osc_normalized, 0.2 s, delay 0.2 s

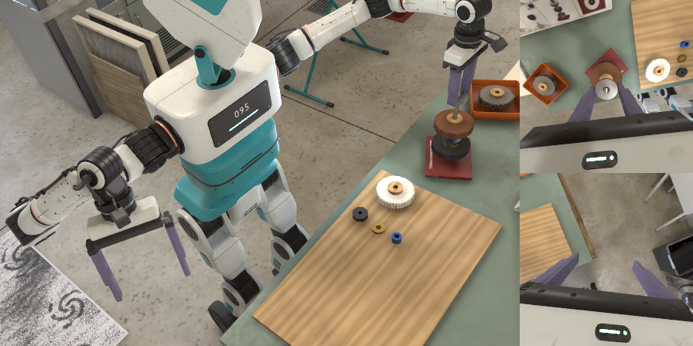R 367 -442 340, 31 -14 -94, -42 -91 0, 128. L 475 475 252, 0 0 -100, 0 -100 0, 51. Camera 982 -548 1166, -57 39 -72, 68 72 -15

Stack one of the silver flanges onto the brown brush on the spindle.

[0.000, 0.000, 0.000, 0.000, 0.000, 0.000, -1.00, 0.004, 0.004, -0.082, 0.000, 0.000, 0.000, 0.29]
